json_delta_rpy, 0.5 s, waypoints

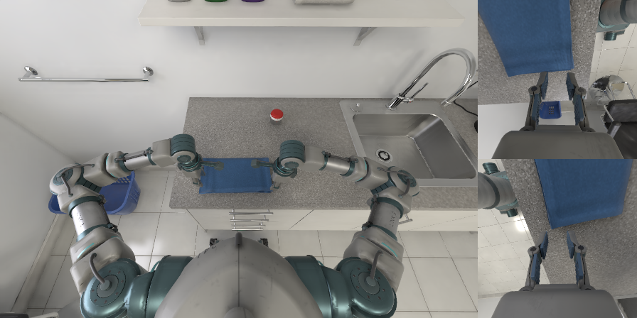R 359 -137 986, 2 7 -100, 99 -14 1, 35. L 372 149 990, 1 -5 -100, -99 13 -1, 34. Base. Head 0 60. Camera 68 0 1674, 50 0 -87, 0 -100 0

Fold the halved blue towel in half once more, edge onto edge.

{"right": {"position": {"x": 1.1, "y": -75.5, "z": 51.7}, "rotation": {"roll": 1.5, "pitch": 0.1, "yaw": -26.7}, "grip": 0.42}, "left": {"position": {"x": 99.4, "y": 60.8, "z": 40.8}, "rotation": {"roll": 2.8, "pitch": -0.3, "yaw": -30.3}, "grip": 0.40}, "base": {"forward": -0.1, "left": 0.0, "turn_left": 0.0}, "head": {"pan": 0.0, "tilt": -0.1}}
